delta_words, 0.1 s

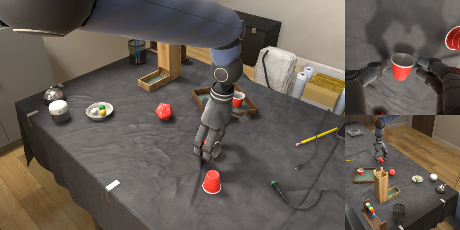R 113 592 637, -6 100 4, -56 0 -83, 62, tips 0 -43 177, 15 41 178, -15 42 178. Camera 623, 0 60 80, 100 1 0

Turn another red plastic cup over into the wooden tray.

R right 1 down 1 near 1 tipaway 6 tipleft 8 open 1t500500500i500500500m500500500
